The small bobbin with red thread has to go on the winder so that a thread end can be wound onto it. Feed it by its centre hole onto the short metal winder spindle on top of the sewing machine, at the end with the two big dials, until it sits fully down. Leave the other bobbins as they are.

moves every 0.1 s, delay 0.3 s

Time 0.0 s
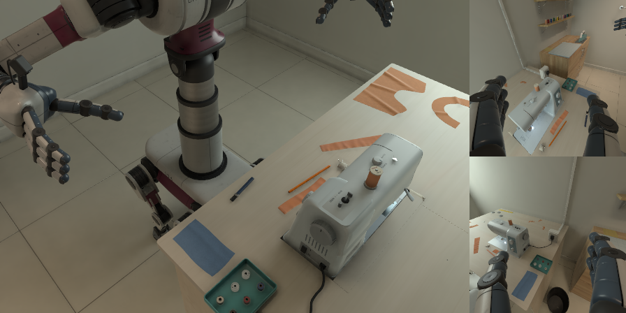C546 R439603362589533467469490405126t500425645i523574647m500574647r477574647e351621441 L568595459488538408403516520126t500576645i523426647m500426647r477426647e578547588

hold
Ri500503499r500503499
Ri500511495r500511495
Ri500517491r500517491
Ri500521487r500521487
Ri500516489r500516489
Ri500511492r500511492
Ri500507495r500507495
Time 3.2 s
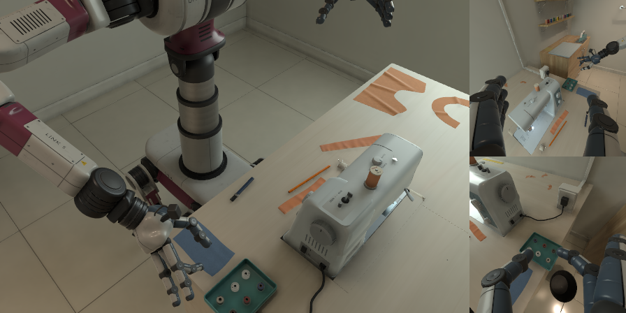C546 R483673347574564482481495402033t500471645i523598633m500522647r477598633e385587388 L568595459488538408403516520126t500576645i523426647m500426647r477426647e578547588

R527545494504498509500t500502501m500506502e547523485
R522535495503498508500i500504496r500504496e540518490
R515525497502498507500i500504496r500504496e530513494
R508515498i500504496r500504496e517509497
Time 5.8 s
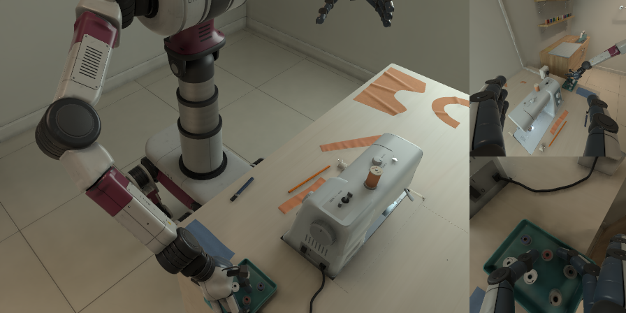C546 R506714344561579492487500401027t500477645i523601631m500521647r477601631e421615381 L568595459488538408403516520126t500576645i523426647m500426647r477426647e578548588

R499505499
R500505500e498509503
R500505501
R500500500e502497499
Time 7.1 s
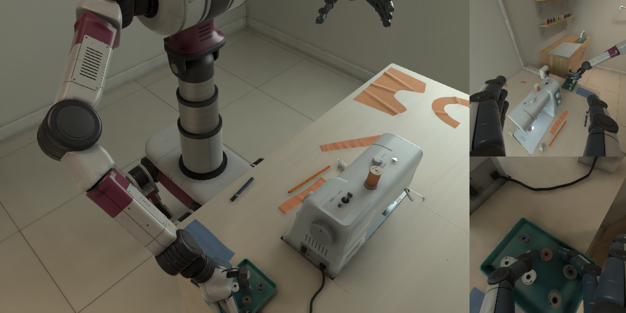C546 R505715344561579492487500401026t500477645i523601630m500521647r477601630e421616382 L568595459488538408403516520126t500576645i523426647m500426647r477426647e578547588

Rt500501499m500498499
Rt500502498i500501499m500496498r500501499
Rt500502499i500499500r500499500
Rt500504499m500495499
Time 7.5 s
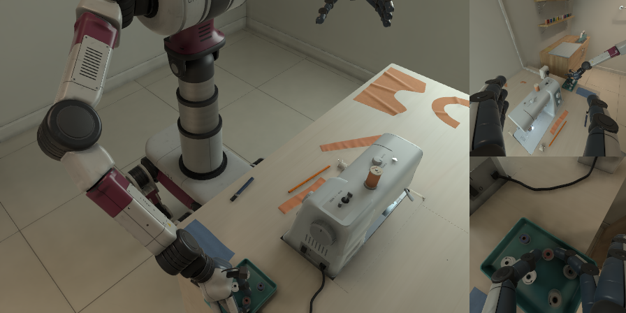C546 R505715344561579492487500401017t500482646i523600631m500517647r477600631e421616382 L568595459488538408403516520126t500576645i523426647m500426647r477426647e578547588

Rm500496499
hold
Rt500503499i500503498r500503498
R500499500
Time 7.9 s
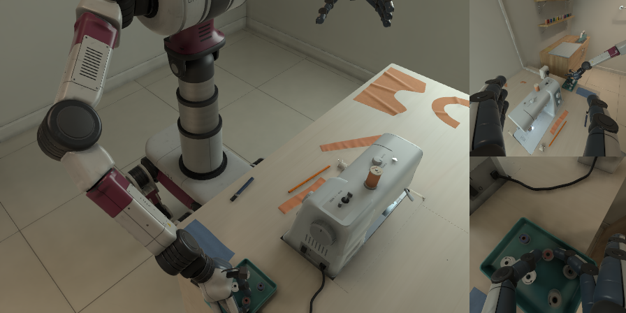C546 R505715344561579492487500401016t500482645i523596635m500516647r477596635e421616382 L568595459488538408403516520126t500576645i523426647m500426647r477426647e578547588

R500493500
R500484500
R502469502e490475494
R506456504e491464492
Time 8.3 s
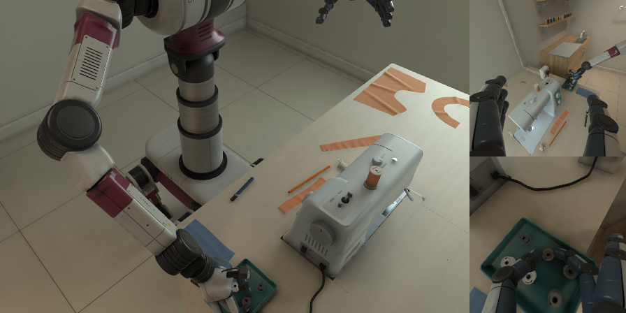C546 R505715344561579492487500401016t500483645i523597634m500516647r477597634e420615381 L568595459488538408403516520126t500576645i523426647m500426647r477426647e578547588

R509450506501497500500e493461493
R512450507501494501500
R515452510500493501500
R518453512500493500500
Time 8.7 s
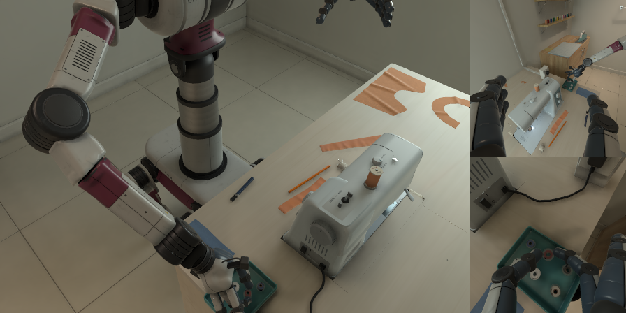C546 R507701345561578491487499401016t500483645i523598633m500516647r477598633e417602378 L568595459488538408403516520126t500576645i523426647m500426647r477426647e578548588

R521455514501492500500
R524457516501492501500
R527460519500492501500
R530463520500492500500
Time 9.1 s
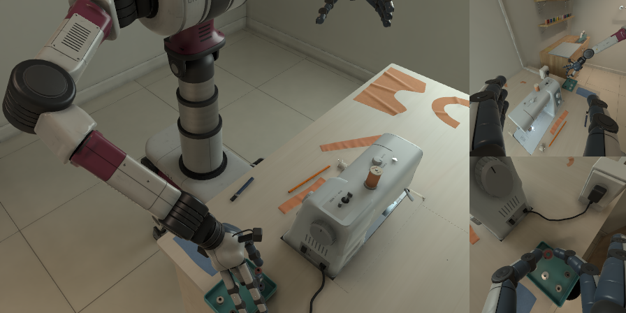C546 R513681350562579497496499400016t500483645i523598633m500516647r477598633e417590377 L568595459488538408403516520126t500576645i523426647m500426647r477426647e578548588

R532467522501492500500e521484499
R534470523501492500500e524483500
R537475525500492499500
R540480527500493499500
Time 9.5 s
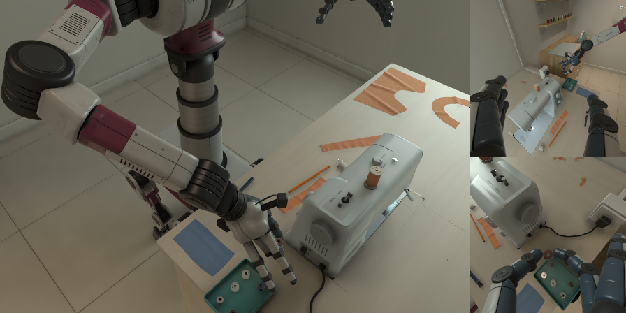C546 R525665357561579504508500400016t500483645i523598633m500516647r477598633e423582377 L568595459488538408403516520126t500576645i523426647m500426647r477426647e578548588

R541487528500493499500
R540492527500494499500
R533497523
R524500517
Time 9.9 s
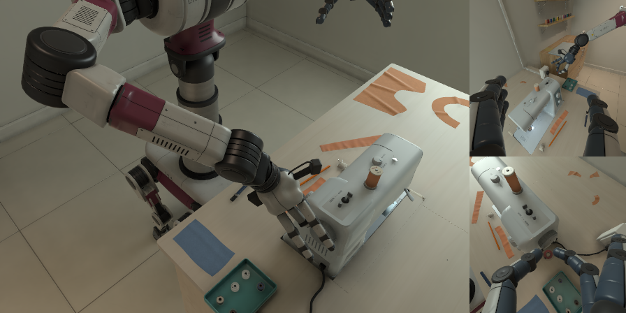C546 R540655369560579511519500402016t500483645i523598633m500516647r477598633e435578378 L568595459488538408403516520126t500576645i523426647m500426647r477426647e578548588

R514501510
R507501505500500500500
R503502501
R501502500
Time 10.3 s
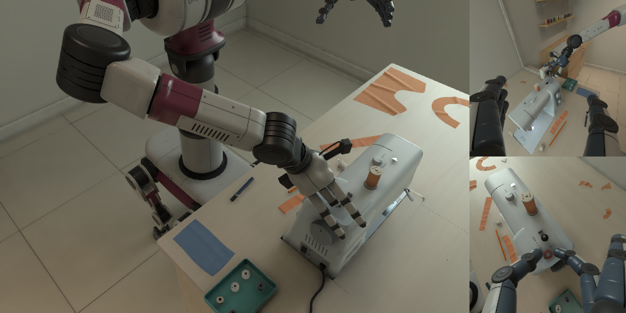C546 R553654377560579514523500403016t500483645i523598633m500516647r477598633e445578379 L568595459488538408403516520126t500576645i523426647m500426647r477426647e578548588

R500502500
hold
hold
hold
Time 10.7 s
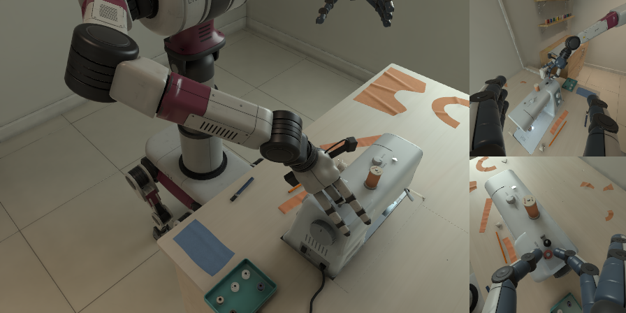C546 R554654378560579514523500403016t500483645i523598633m500516647r477598633e446578379 L568595459488538408403516520126t500576645i523426647m500426647r477426647e578548588

R501500500
R503500501
R505500501
R506500502
R506500502
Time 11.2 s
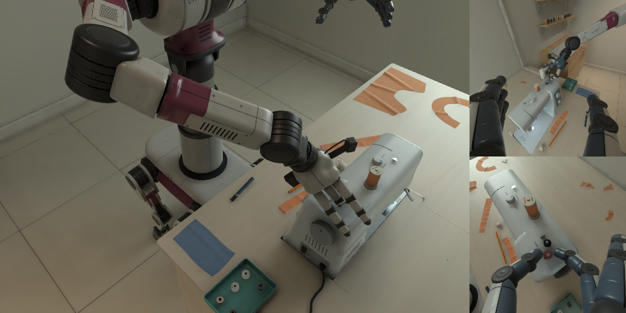C546 R555655378560579514523500403016t500483645i523598633m500516647r477598633e447578379 L568595459488538408403516520126t500576645i523426647m500426647r477426647e578548588

R505500502
R505501502
R505501502
R506501501
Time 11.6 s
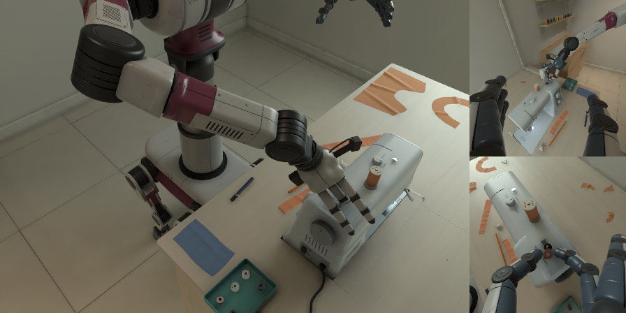C546 R557655379560579514523500403016t500483645i523598633m500516647r477598633e449579380 L568595459488538408403516520126t500576645i523426647m500426647r477426647e578548588

R506502501
R505503502
R504503501
R503504501
